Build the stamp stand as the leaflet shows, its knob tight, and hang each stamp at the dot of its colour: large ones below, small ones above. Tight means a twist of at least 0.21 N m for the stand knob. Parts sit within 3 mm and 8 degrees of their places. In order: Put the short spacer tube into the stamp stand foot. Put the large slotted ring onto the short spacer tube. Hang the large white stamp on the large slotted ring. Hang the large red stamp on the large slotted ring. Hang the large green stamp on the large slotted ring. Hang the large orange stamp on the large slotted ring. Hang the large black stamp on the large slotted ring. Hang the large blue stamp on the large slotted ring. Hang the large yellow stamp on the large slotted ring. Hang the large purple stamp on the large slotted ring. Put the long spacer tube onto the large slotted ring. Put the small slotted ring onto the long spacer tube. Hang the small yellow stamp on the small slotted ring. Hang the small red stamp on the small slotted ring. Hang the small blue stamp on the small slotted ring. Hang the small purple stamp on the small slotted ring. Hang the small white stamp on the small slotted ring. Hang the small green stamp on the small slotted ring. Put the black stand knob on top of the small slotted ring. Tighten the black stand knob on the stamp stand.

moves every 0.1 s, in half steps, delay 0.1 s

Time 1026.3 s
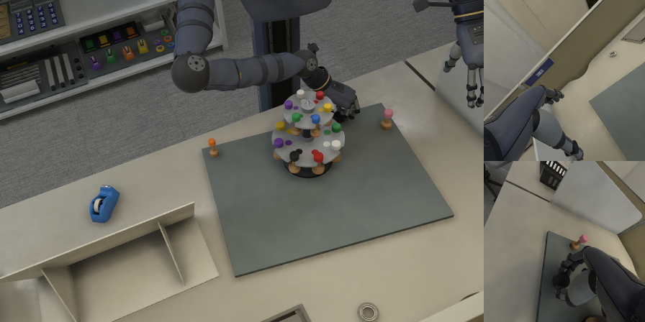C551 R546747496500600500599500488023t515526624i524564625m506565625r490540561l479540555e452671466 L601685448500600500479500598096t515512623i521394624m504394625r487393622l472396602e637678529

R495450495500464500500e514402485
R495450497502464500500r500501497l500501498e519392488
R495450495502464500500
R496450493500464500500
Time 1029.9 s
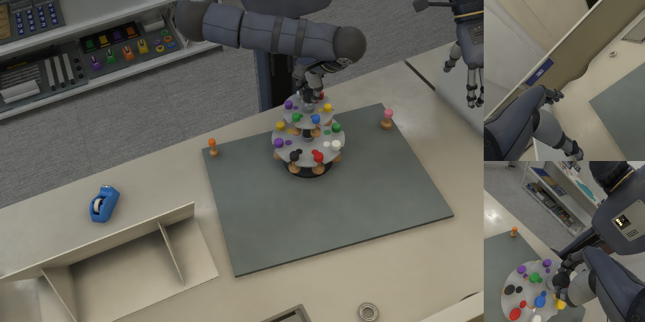C551 R520696462500600500449500586023t515526624i524564625m506565625r490542556l478542551e463639465 L601685448500600500479500598096t515512623i521394624m504394625r487393622l472396602e637678529

hold
R500502502501500502500
R500506502
R500508502501500502500
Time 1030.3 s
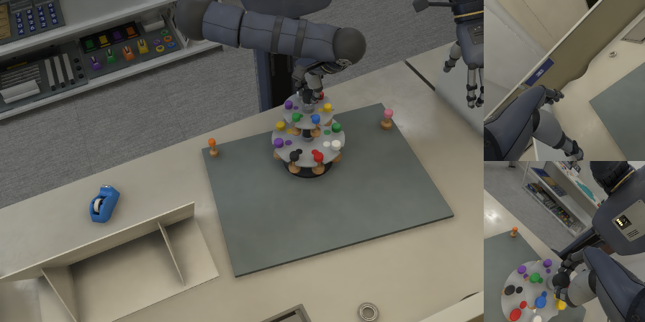C551 R520696462499600501449499586023t515526624i524564625m506565625r490542556l478542551e463639465 L601685448500600500479500598096t515512623i521394624m504394625r487393622l472396602e637678529

R498510501501500502500t500519495r500501500
R498512501
R500512500
R500510500
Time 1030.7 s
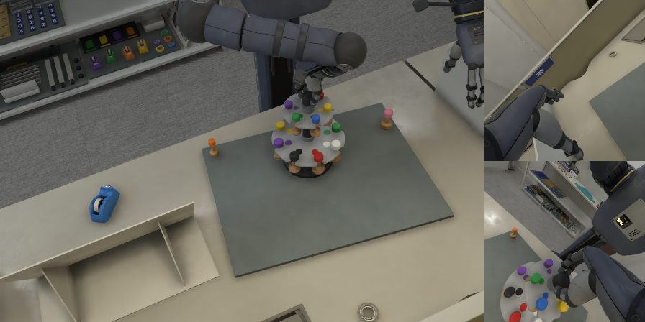C551 R519699463498600502449498586023t514526624i523564625m506565625r490543556l478542551e463640464 L601685448500600500479500598096t515512623i521394624m504394625r487393622l472396602e637678529

R500506500
hold
hold
R502500500500528500500
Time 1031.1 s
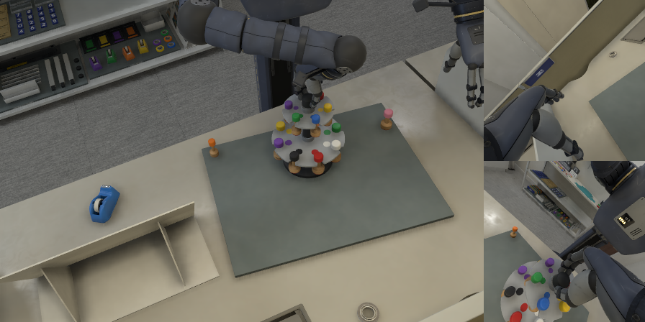C551 R519700463498600501449498586023t514526624i524564625m506565625r490543556l478542551e463641464 L601685448500600500479500598096t515512623i521394624m504394625r487393622l472396602e637678529

R502502500500558500500e463500499
R500502500500582500500t502519495
R502500500500598500500e423498503
R502502500500604500500
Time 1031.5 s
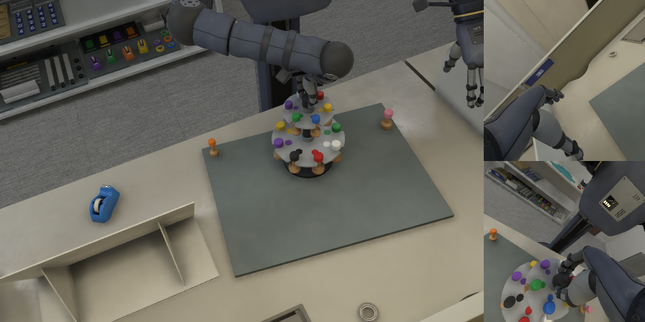C551 R519700463498600502495498600023t514526624i524564625m506565625r490543556l478542551e452641464 L601685448500600500479500598096t515512623i521394624m504394625r487393622l472396602e637678529

R502502500500604498500e403492517
R502500500500604498500
R502500500500606498500e410476531
R502502499500606498500
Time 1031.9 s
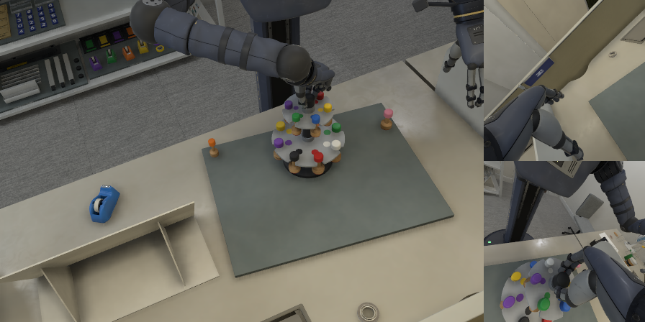C551 R520700463500600502560498580023t515526624i524564625m506565625r490543556l478542551e436639468 L601685448500600500479500598096t515512623i521394624m504394625r487393622l472396602e637678529

R502500499500602498500e439448538
R502500499500590498500
R502502499500578498500e496414534
R502502499500568500500
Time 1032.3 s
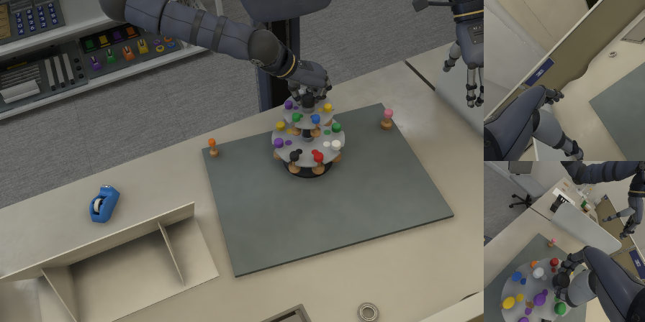C551 R520700463502600502599498510023t514526624i524563625m506565625r490543556l478542551e424623477 L601685449500600500479500598096t515512623i521394624m504394625r487393622l472396602e637678529

R502500499500550500500t503520494
R502500499500532500500
R502500499500524500500
R500500498500524500500e549444525
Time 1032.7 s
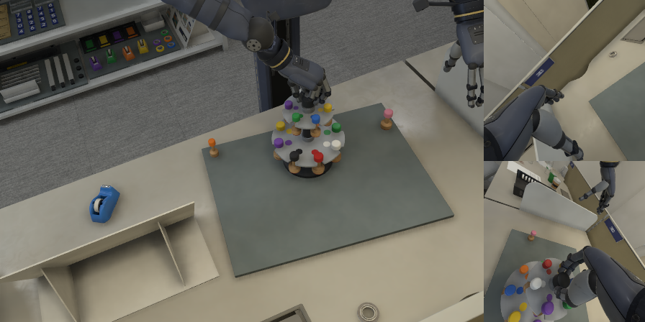C551 R520700463503600501598498479023t514526624i524563625m506565625r490543556l478542551e431609482 L601685449500600500479500598096t515512623i521394624m504394625r487393622l472396602e637678529

R500502500500524500500e535464517
R500502500500522500500e515486508
R500502500502522500500
R500500498500524500500
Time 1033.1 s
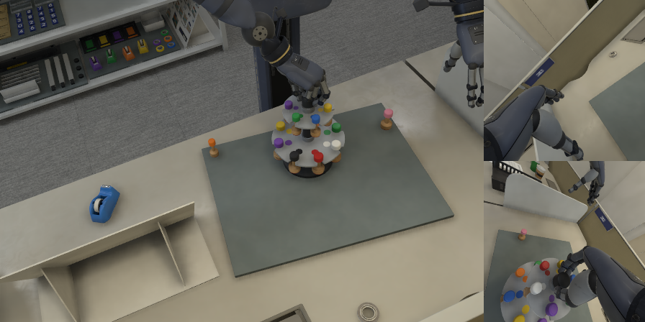C551 R520700463503600500592498461023t514526624i524563625m506565625r490543556l478542551e437601485 L601685448500600500479500598096t515512623i521394624m504394625r487393622l472396602e637678529

R500502498500526500500
R500502500500548500500
R500502498500574500500e503536472
R500502498500590500500
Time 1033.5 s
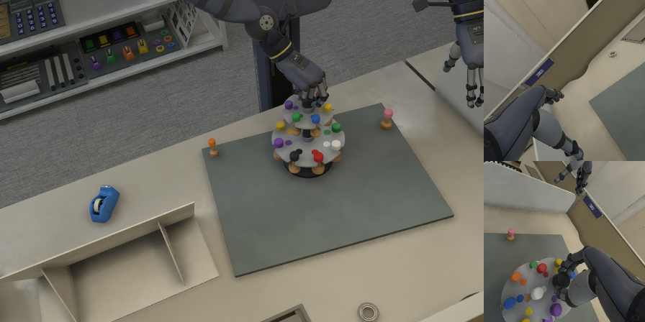C551 R520700463502600500581498441023t515526624i524563625m506565625r490543556l478542551e432608482 L601685448500600500479500598096t515512623i521394624m504394625r487393622l472396602e637678529

R500500498500600500500e580496479
R500502498500606500500
R500502498500606502500e612490489
R500500498500598502500
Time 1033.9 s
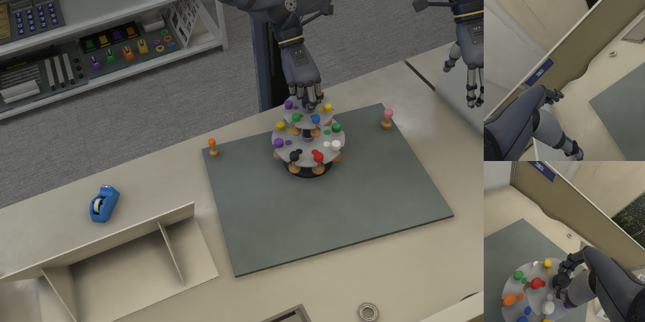C551 R520700462503600498511498401023t515526624i524563625m506565625r490543556l478542551e452608477 L601685449500600500479500598096t515512623i521394624m504394625r487393622l472396602e637678529

R500500498500584502500e569528480
R500500500500558502500e535544474
R498502500501526502500
hold
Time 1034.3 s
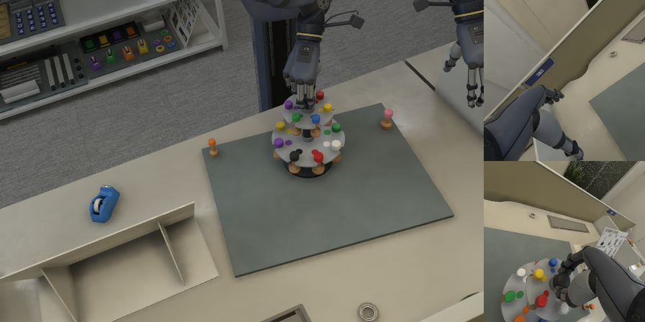C551 R520700462501600496460497408023t514526624i523563625m506565625r490543556l478542551e462613473 L601685448500600500479500598096t515512623i521394624m504394625r487393622l472396602e637678529

R500500500
hold
Rt502510498i499495499m500495499
Rt501500500i500500501m500499500
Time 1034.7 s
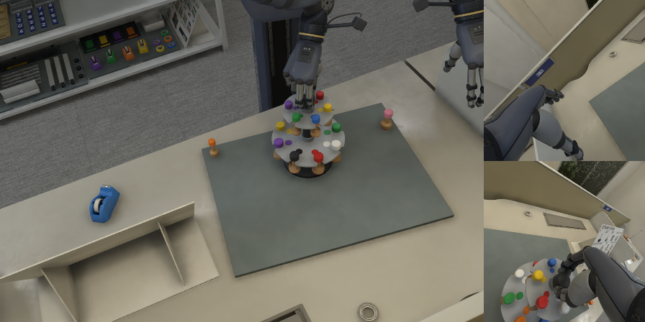C551 R520700462500600497460497409023t514526624i523563625m506565625r490543556l478542551e462614473 L601685448500600500479500598096t515512623i521394624m504394625r487393622l472396602e637678529

R500500500500490500500t500499500i500502500m500501500
R500502500500474500500t500498500i500503500m500503500
R500502500500450498500t500497500i500504500m500504500
R500500500500420498500t500494500i500509500m500508500r500499502l500499501e420500505
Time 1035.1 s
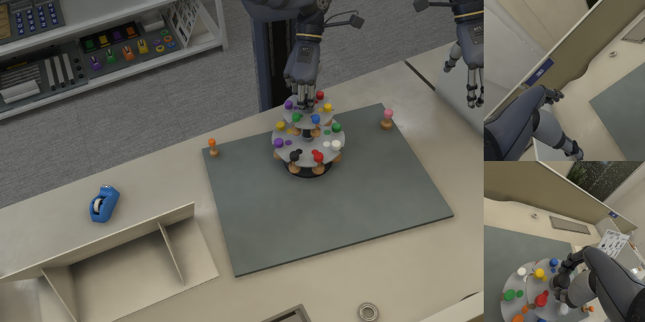C551 R520700462501600497479498402030t515522624i524567626m506568625r490543556l478542551e456614473 L601685448500600500479500598096t515512623i521394624m504394625r487393622l472396602e637678529

R498500501500400500500t500493500r500500504l501498505
R497500503500392500500t500497500r500499505l500499504e387514515
R500498502500396500500t501500500i500502500r500499503l501498504
R500498502500404498500r500497504l500499504e416510524
